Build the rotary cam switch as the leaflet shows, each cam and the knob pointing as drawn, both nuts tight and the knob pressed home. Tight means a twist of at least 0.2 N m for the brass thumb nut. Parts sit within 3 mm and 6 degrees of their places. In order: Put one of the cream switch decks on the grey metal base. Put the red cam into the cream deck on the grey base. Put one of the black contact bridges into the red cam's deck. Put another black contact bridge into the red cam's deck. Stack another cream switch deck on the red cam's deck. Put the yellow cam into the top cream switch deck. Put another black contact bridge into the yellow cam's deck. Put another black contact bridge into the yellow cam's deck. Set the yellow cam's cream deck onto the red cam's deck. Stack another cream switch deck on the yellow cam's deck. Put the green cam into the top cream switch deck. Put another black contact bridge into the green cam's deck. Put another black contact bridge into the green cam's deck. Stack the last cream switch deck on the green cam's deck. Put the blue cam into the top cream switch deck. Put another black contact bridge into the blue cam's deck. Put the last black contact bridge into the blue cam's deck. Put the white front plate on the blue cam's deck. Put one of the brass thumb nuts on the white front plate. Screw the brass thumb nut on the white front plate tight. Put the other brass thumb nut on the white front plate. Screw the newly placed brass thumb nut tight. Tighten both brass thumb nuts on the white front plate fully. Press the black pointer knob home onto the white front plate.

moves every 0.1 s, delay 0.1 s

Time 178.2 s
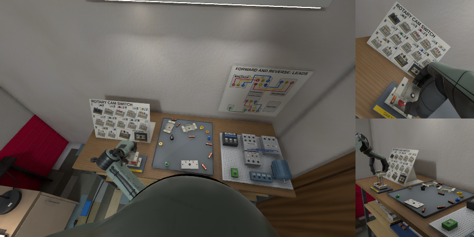C552 R420706342499600499512501599051t520522649i527592650m505592650r484586645e484663256

hold
R500502500
R500503500
R500504500
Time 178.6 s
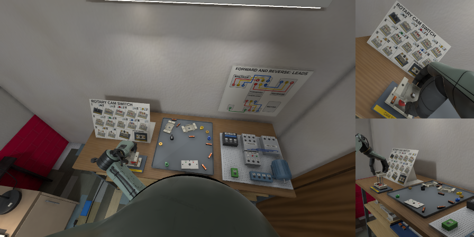C552 R420707342499600499512501599051t520522649i527592650m505592650r484586645e484663256

R500503500
R500502500
hold
hold
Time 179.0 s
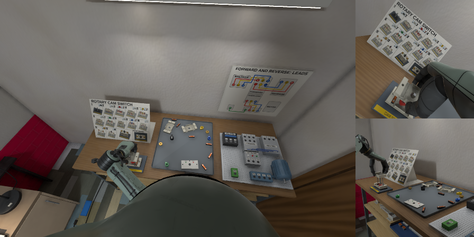C552 R420708342499600499512501599051t520522649i527592650m505592650r484586645e484663256

hold
R500503500
R500507500
R501511500
R501514500
